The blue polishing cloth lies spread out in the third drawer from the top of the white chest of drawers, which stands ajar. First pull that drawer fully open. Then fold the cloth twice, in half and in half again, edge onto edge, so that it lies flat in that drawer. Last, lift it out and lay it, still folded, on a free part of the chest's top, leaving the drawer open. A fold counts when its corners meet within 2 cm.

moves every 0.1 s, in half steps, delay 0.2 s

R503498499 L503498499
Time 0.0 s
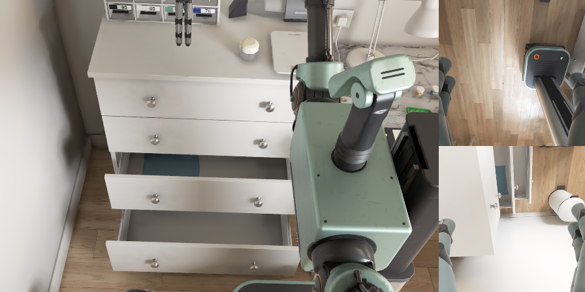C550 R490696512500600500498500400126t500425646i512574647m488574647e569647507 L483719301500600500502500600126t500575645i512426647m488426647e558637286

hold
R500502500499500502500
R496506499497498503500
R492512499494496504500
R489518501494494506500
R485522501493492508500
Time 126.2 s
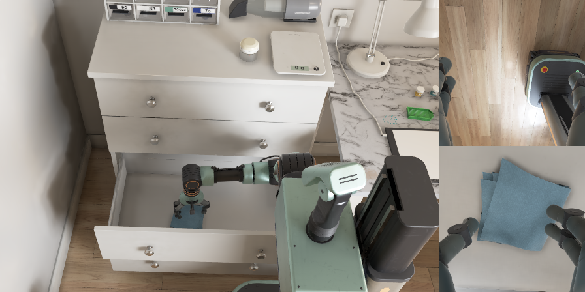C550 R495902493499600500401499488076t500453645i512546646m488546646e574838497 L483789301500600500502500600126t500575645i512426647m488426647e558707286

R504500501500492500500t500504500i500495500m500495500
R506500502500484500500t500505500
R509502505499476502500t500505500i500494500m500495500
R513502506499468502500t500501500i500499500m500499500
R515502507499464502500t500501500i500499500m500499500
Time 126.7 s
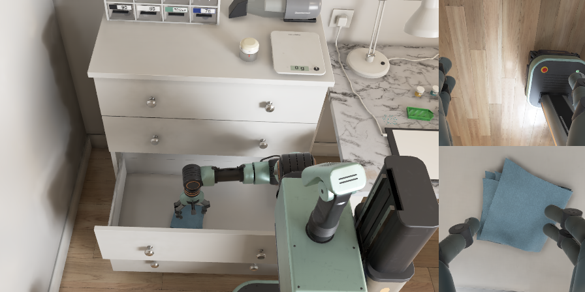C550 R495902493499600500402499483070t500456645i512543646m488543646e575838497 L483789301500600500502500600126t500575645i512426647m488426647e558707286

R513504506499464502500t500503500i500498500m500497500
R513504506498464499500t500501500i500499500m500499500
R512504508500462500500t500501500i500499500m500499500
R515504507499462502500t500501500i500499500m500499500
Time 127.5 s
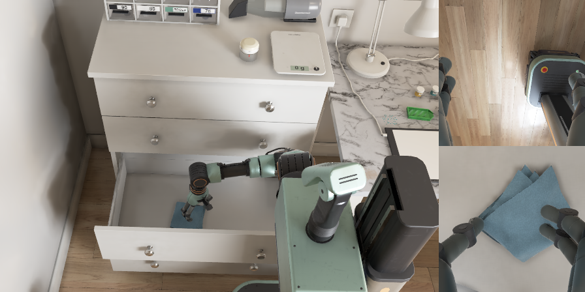C550 R501904496498600498425497434063t500460645i512539646m488539646e580833502 L483789301500600500502500600126t500575645i512426647m488426647e558707286

R515502507499462502500
R515502507497462501500
R513504506497464501500
R515504507499464502500
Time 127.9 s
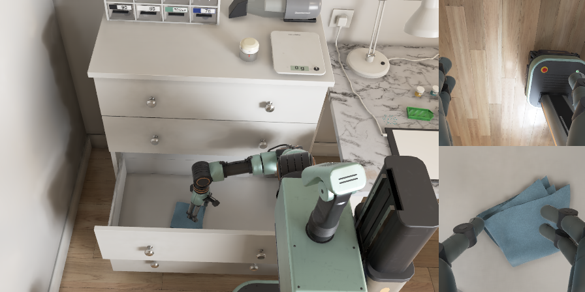C550 R504905498498600497449496414062t500460645i512539646m488539646e582829506 L483789301500600500502500600126t500575645i512426647m488426647e558707286

R515504507499464502500
R512502508500464500500
R511502506500468500500
R509502503500476500500
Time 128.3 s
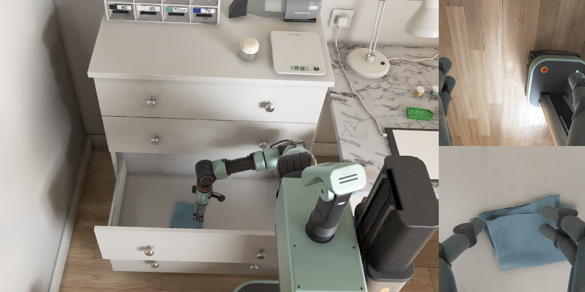C550 R506907499499600495475495403062t500460645i512539646m488539646e584827508 L483789301500600500502500600126t500575645i512426647m488426647e558707286

R506500502500486500500
R503500503500492500500
hold
R500498500
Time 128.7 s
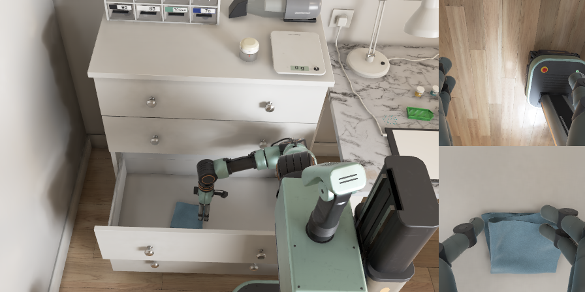C550 R508907500499600495491495401062t500460645i512539646m488539646e584826508 L483789301500600500502500600126t500575645i512426647m488426647e558707286

hold
R501500498
R500508500499498502500t500501500i500499500m500499500
R500516500499496502500i500500501m500499500
R499518497500496500500t500501500i500499500
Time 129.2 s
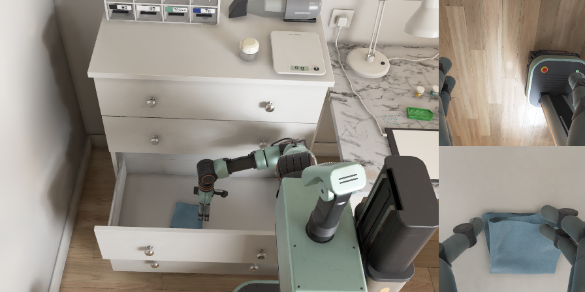C550 R508907500499600495491495400062t500460645i512539646m488539646e584826508 L483789301500600500502500600126t500575645i512426647m488426647e558707286

R499518497t500501500m500499500
R500516500
R502514501
R500508500
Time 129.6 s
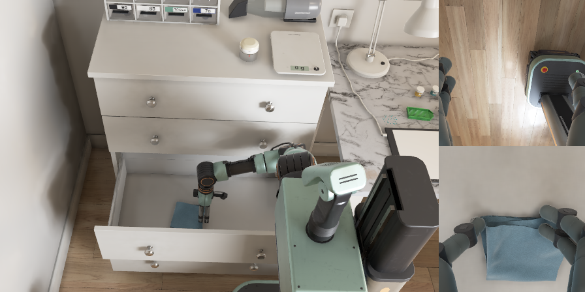C550 R508912500499600495494495400060t500461645i512538646m488538646e584830504 L483789301500600500502500600126t500575645i512426647m488426647e558707286

Rt500498500i500502500m500501500
R499504497500504500500t500497500m500502500
R497504497500508500500t500495500i500503500m500504500
R497502495499510502500t500495500m500504500
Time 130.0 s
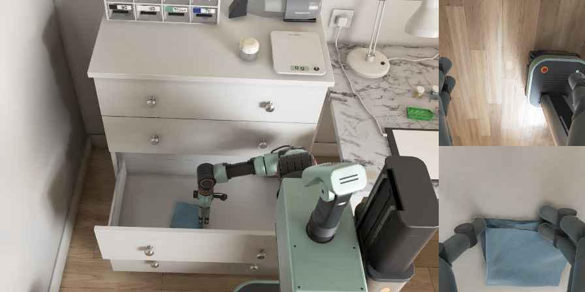C550 R508913500499600495494495400060t500461645i512538646m488538646e584831503 L483789301500600500502500600126t500575645i512426647m488426647e558707286

R497502495497508501500t500493500i500503500m500506500
R497502497498508499500t500493500i500503500m500506500
R497502497500508500500t500493501i500504500m500507500
R499502496500508500500t500493501m500506500
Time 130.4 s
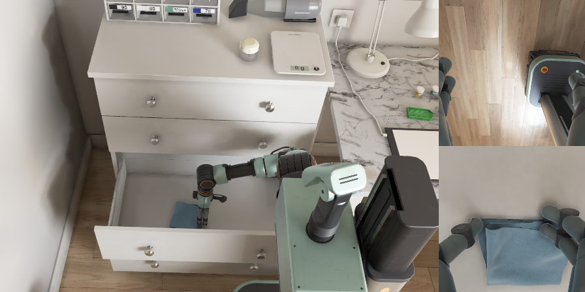C550 R507913499499600496487495401068t500457645i512542646m488542646e583832502 L483789301500600500502500600126t500575645i512426647m488426647e557707286

R499502496500508500500t500492501i500504500m500506500
R499502497498508499500t500493500m500503500
R499502497498508499500t500494500m500501500
Rm500499500
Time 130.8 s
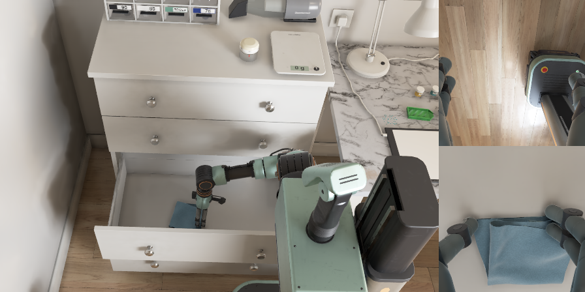C550 R506913498499600496481496402080t500451646i512546646m488549646e583833501 L483789301500600500502500600126t500575645i512426647m488426647e558707286

Rt500498500m500498500
Rt500499500
Rt500500501
Rt500499500i500502500m500501500
R503502499
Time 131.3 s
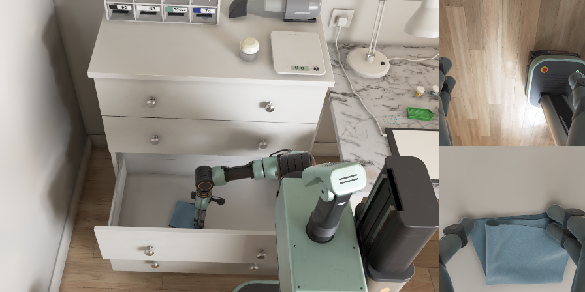C550 R505913498499600496479496402083t500448646i512547646m488548646e583834501 L483789301500600500502500600126t500575645i512426647m488426647e558707286

R501504496500498500500t500498500i500504500m500503500
R502502494500496500500m500502500
R502502494t500498500m500502500
Rt500499500m500502500
R503500499t500499500i500502500m500504500
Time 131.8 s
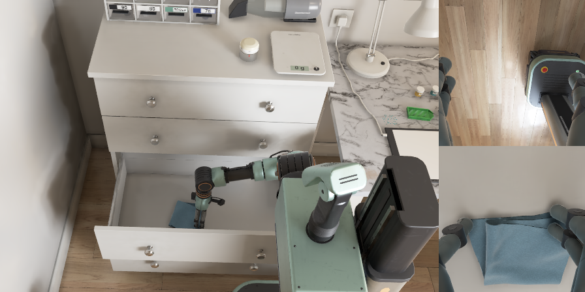C550 R505913497499600497481497402087t500446645i512550646m488550646e583834500 L483789301500600500502500600126t500575645i512426647m488426647e558707286

R503488499
R503476499498498499500t500506500i500495500m500496500
R500468494500496500500t500507500m500495500
R500468487500494500500t500506500m500495500
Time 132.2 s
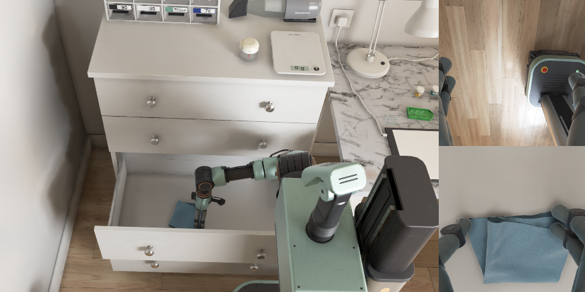C550 R506912497499600497481497402090t500445645i512552646m488553646e583834501 L483789301500600500502500600126t500575645i512426647m488426647e558707286

R498470476502488501500t500503500i500495500m500495500
R496474469504484499500m500495500
R496478469503484499500t500502500
R498484476503488499500t500503500
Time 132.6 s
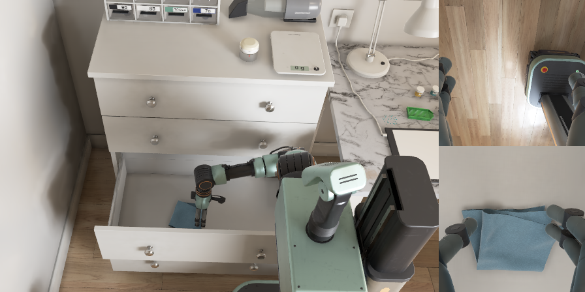C550 R505905492499600498489498401076t500452645i512544646m488545646e583833502 L483789301500600500502500600126t500575645i512426647m488426647e558707286

R498492489t500499500
Rt500499500i500499500m500499500
Rt500502500
Rt500502500
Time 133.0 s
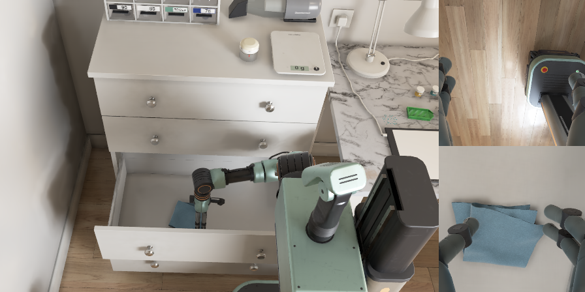C550 R504903489500600499494499400073t500453645i512543646m488543646e583835499 L483789301500600500502500600126t500575645i512426647m488426647e558707286

R502498501500498500500t500503500i500497500m500497500
R501502503503492499500t500510500i500495500m500495500
R503506505504486495500t500505500i500495500m500495500
R504510508506478494500t500505500i500495500m500495500
R502514511509470492500t500501500i500499500m500499500
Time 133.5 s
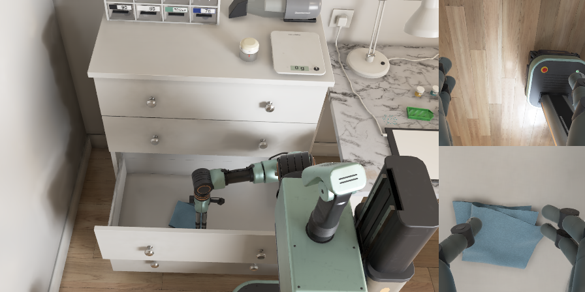C550 R505903490501600501498501400064t500459645i512540646m488540646e583835499 L483789301500600500502500600126t500575645i512426647m488426647e558707286

R503514510511470493500t500502500
R502512507508476494500t500503500i500497500m500497500
R503512505506484496500t500501500i500499500m500499500
R503512505503492499500i500499500m500499500
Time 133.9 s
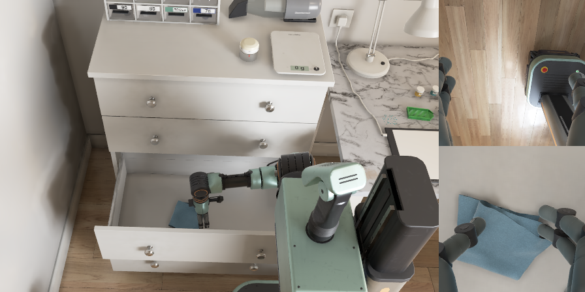C550 R505907492506599508521507402058t500462645i512537646m488537646e580840493 L483789301500600500502500600126t500575645i512426647m488426647e558707286

R501516503t500501500i500499500m500499500
R502518501
R500518500
R500516500t500501500m500499500
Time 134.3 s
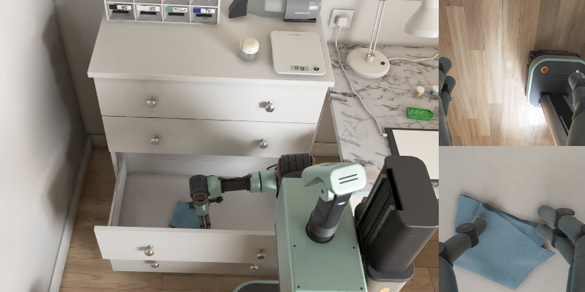C550 R505911493506599509524507403055t500463645i512536646m488536647e580841491 L483789301500600500502500600126t500575645i512426647m488426647e558707286

R500510500t500501500i500499500
R502504501
R503504503500504500500
R504504506498510499500t500498500i500502500m500503501
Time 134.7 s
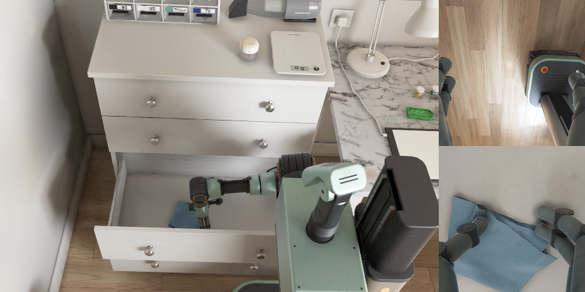C550 R505913492506599509525507403054t500464645i512535647m488535646e580842489 L483789301500600500502500600126t500575645i512426647m488426647e558707286

R504504508496512499500t500496500i500503500m500504501
R504504508498510499500t500496500i500504500m500504501
R504502508500510500500t500495500i500504500m500505501
R504502508500510500500i500504500m500505501
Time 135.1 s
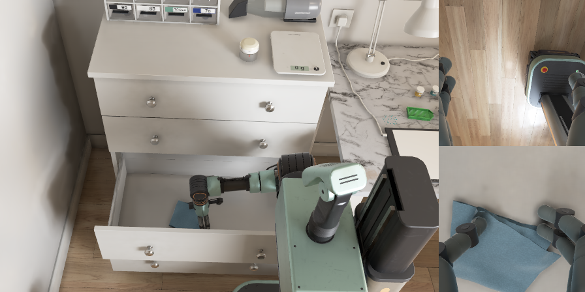C550 R506913493507600506518505402059t500461645i512537647m488538646e580841492 L483789301500600500502500600126t500575645i512426647m488426647e558707286

R504504506500508500500t500496500i500504500m500507500
R504504506502506501500t500496500i500504500m500507500
R504502506502506501500t500496500i500505500m500508500
R503502505500506500500t500496500m500508501
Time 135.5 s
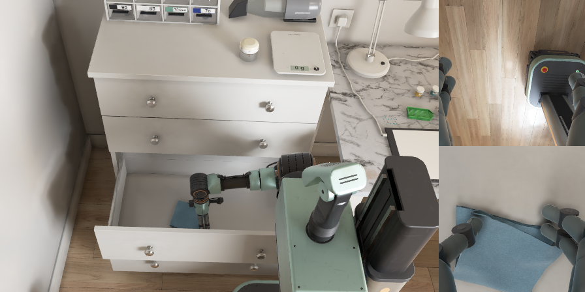C550 R506913495507600505512504401068t500457645i512542647m488543646e580840493 L483789301500600500502500600126t500575645i512426647m488426647e558707286

R503502503m500507501
R504500501t500497500i500503500m500507501
R504488499
R503474499503502499500t500499500i500501500m500503500
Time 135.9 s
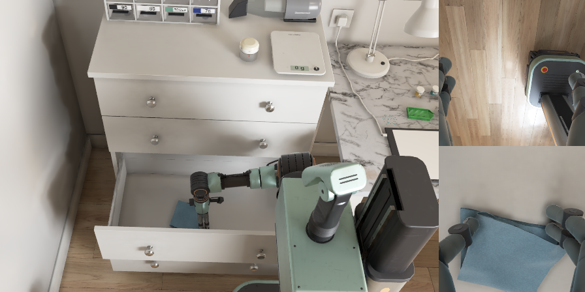C550 R506913495507600504510504401077t500453645i512546647m488548647e580839494 L483789301500600500502500600126t500575645i512426647m488426647e558707286

R499468496502504501500t500502500i500499500m500502500
R499470491499508502500m500499500
R498476482496518505500t500501500m500498500
R495482477496526507500m500496500
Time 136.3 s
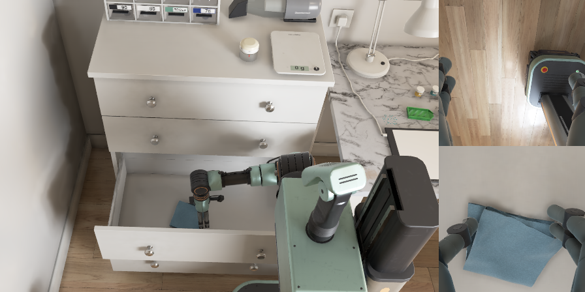C550 R506907494507600505507504400079t500453645i512546647m488552647e581837497 L483789301500600500502500600126t500575645i512426647m488426647e558707286

R496486475496528507500t500499500m500496500
R496486475496526507500t500498500m500501500
R496488480496520507500t500499500i500499500m500501500
R498492487496514505500i500500501m500497500
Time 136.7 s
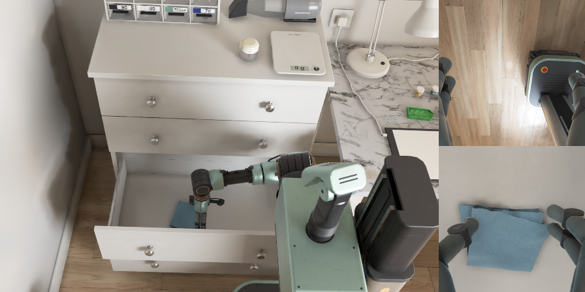C550 R505904490503600501489501401077t500453646i512546647m488548647e582836498 L483789301500600500502500600126t500575645i512426647m488426647e558707286

Ri500499500m500499500
R501498498500502500500
hold
Rt500501500
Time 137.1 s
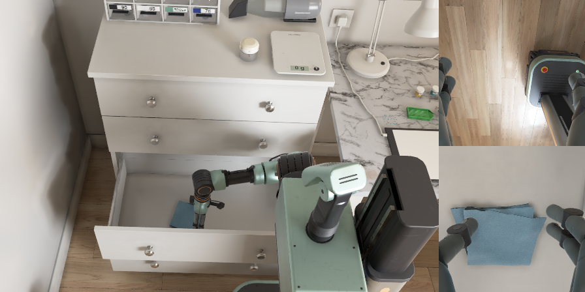C550 R505903487500600499481499402077t500452646i512545647m488548647e583836498 L483789301500600500502500600126t500575645i512426647m488426647e558707286

R500498500500498500500t500502500i500497500m500497500
R500500500500492500500t500511500i500488500m500489500
R501502503501486498500t500511500i500488500
R501504504501476496500t500511500i500488500m500489500
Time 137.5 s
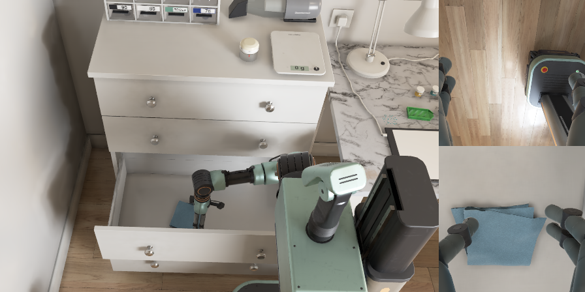C550 R505903487500600499483499401070t500456646i512541647m488545647e583836497 L483789301500600500502500600126t500575645i512426647m488426647e558707286

R501504504501468496500t500511500i500489500m500488500
R503506505502466494500t500510500i500495500m500488500
R503506505502464494500t500505500i500495500m500494500
R503506503501466496500t500501500i500499500
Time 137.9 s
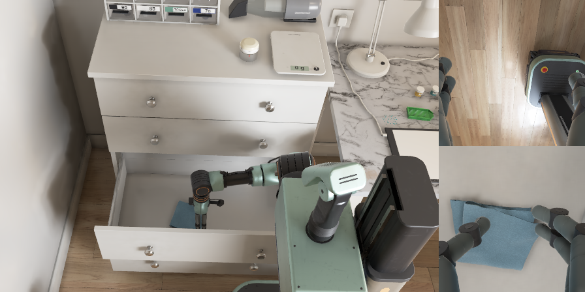C550 R505904488503600500501500400045t500468646i512529647m488532647e582837496 L483789301500600500502500600126t500575645i512426647m488426647e558707286

R503504503503468497500t500501500i500497500m500499500
R503504503503474497500i500499500
R501502503501484496500t500502500m500498500
R501500503501492498500m500498500
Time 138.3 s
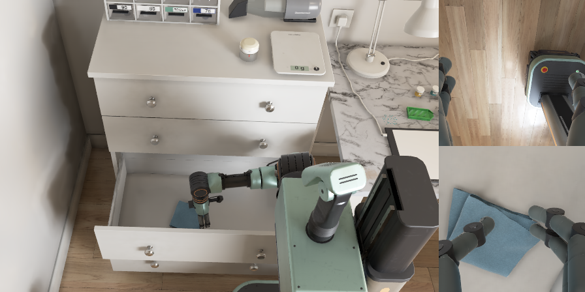C550 R505906489506600503528502404038t500472646i512526647m488528647e580839494 L483789301500600500502500600126t500575645i512426647m488426647e558707286

hold
hold
R500500500
R500512500
R501522498
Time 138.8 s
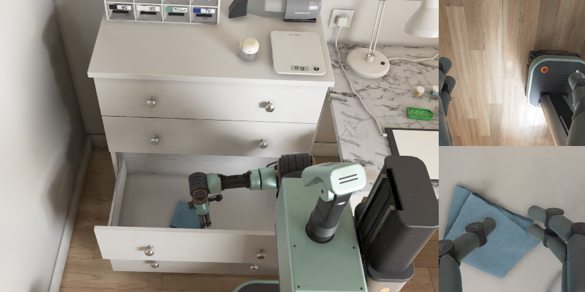C550 R505906489507600504531501405035t500473646i512526647m488526647e580840493 L483789301500600500502500600126t500575645i512426647m488426647e558707286

R503524499
R500522500
R500518500
R500514500
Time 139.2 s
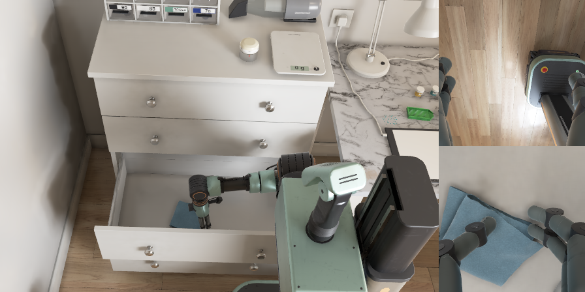C550 R505911489507600504531501405035t500474646i512526647m488526647e580842490 L483789301500600500502500600126t500575645i512426647m488426647e558707286

R502508501
Rt500498500i500501500m500501500
R503504503500504500500m500502500
R503504503500510500500t500496500i500503500m500504500
